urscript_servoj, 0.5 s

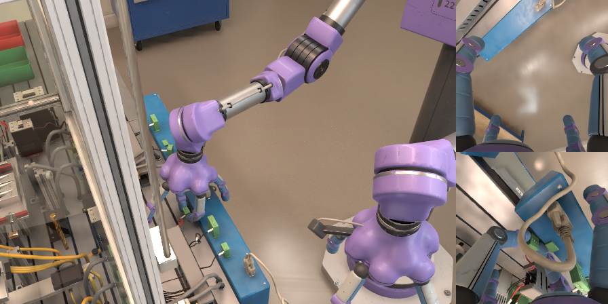R joints 39 10 58 43 -108 -42, 734 -366 20, 15 -1 -99, 31 95 4, 16, tips 0 -17 179, 116 0 177, 0 18 178, -116 0 177. L joints 71 -11 36 46 -139 136, 778 137 260, -1 7 -100, -28 -96 -6, 195, tips 0 110 179, 110 0 179, 0 -110 179, -110 0 179. Camera 1239 210 986, -54 -46 -71, -64 77 -1
servoj([0.6827, 0.1730, 1.0179, 0.7427, -1.8869, -0.7409]) # right
rq_move(235) # right
set_thumb([0.000, -0.017, 0.179]) # right
set_index([0.116, 0.000, 0.177]) # right
set_middle([0.000, 0.018, 0.178]) # right
set_ring([-0.116, 0.000, 0.177]) # right
servoj([1.2373, -0.1964, 0.6332, 0.7956, -2.4293, 2.3659]) # left
rq_move(0) # left
set_thumb([0.000, 0.110, 0.179]) # left
set_index([0.110, 0.000, 0.179]) # left
set_middle([0.000, -0.110, 0.179]) # left
set_ring([-0.110, 0.000, 0.179]) # left

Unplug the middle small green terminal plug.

servoj([0.6831, 0.1730, 1.0167, 0.7421, -1.8868, -0.7409]) # right
rq_move(208) # right
set_thumb([0.000, -0.028, 0.179]) # right
set_index([0.133, 0.000, 0.168]) # right
set_middle([0.000, 0.028, 0.179]) # right
set_ring([-0.133, 0.000, 0.168]) # right
